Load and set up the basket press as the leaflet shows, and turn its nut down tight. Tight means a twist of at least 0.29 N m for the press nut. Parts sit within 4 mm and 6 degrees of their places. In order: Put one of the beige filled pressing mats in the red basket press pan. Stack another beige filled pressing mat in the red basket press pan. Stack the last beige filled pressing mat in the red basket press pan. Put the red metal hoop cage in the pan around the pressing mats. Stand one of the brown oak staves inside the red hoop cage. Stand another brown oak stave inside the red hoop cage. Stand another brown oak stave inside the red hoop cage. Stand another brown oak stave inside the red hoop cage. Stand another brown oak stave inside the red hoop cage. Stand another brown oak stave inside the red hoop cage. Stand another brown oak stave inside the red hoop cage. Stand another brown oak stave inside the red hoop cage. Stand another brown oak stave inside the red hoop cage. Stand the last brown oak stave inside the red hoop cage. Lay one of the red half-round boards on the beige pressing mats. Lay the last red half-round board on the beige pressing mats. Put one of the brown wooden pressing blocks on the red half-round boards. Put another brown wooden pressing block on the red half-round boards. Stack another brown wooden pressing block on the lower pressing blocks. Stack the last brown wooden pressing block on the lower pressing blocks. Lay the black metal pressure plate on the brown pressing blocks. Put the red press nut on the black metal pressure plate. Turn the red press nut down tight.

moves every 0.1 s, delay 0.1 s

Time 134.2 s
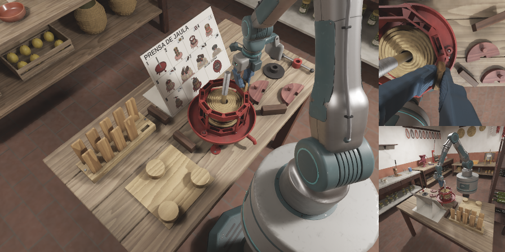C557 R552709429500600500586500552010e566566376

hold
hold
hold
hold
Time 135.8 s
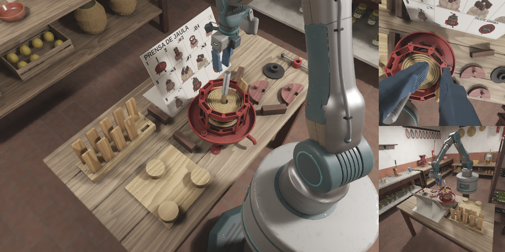C557 R530693439501600500569500572026e559566373

R466499492500481501500
R467501490500482501500
R468501488500482501500
R470501487500482501500
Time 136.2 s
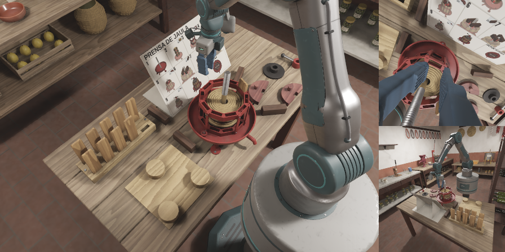C557 R516694435500600500547500588026e552567372

R471502487500482500500
R472502487500481500500
R472501486500481501500
R472501486500482501500
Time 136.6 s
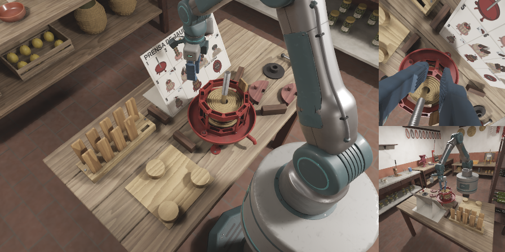C557 R503695430501600500521500598026e546569371

R472502486500482501500
R472502486500482500500
R473502486500482500500
R474503485500482501500
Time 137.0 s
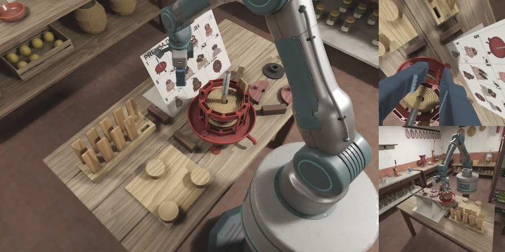C557 R491696425501600500494500600026e540571369

R474504484500481501500
R473504484500481501500
R471504485500482500500
R470505484500482500500
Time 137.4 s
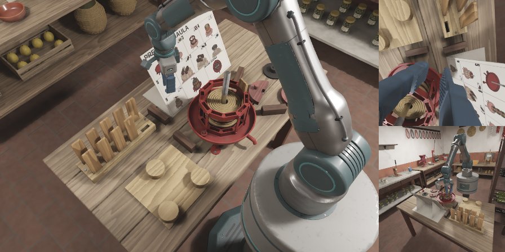C557 R479699418500600500466500594026e533573367

R469506482500482501500
R469506481500482501500
R467507480500482501500
R463510479500482501500
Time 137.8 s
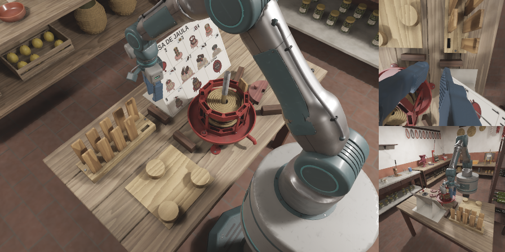C557 R466702411500600500442500582026e526577365

R460513477500483500500
R460517475500487500500
R463520475500492501500
R473525481
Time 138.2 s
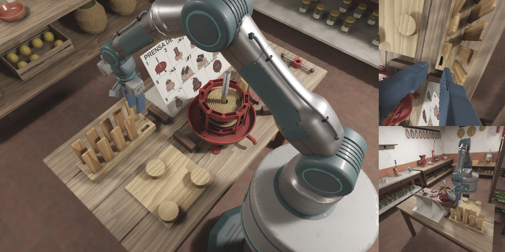C557 R449708401501600500426501567026e515585361

R483528488
R494526494
R500520497
R502514499
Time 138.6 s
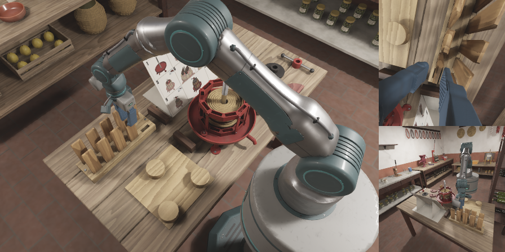C557 R442720396500600500425500566026e507594360

R501510500
R501505500
hold
hold
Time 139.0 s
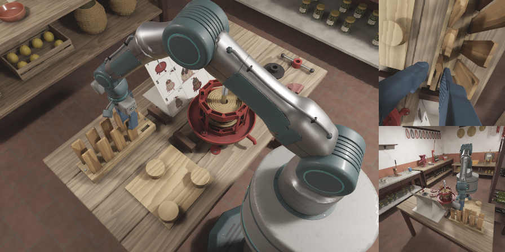C557 R442724396500600500425500566026e506596361

R501498500500500500474
hold
hold
hold
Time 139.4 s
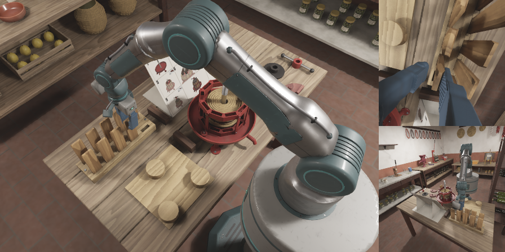C557 R442724396500600500425500566021e506596361

hold
hold
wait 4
R502499500
hold
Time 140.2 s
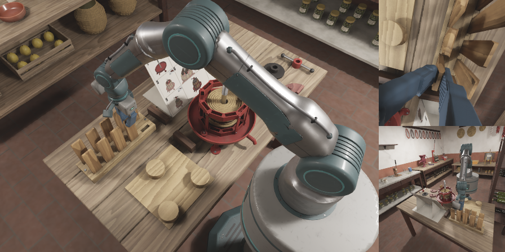C557 R442724396500600500425500566011e506596361

R502499501
hold
R502499500
R502498499
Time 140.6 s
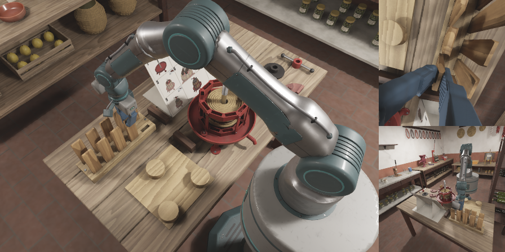C557 R443724397500600500425500566011e506596361

R502493500
R501488500
R501483500
R501479500
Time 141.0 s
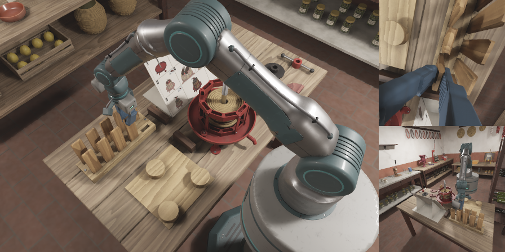C557 R443721397500600500425500566011e506595361

R502474500
R504470501
R509462504500501500500
R515456507500502500500
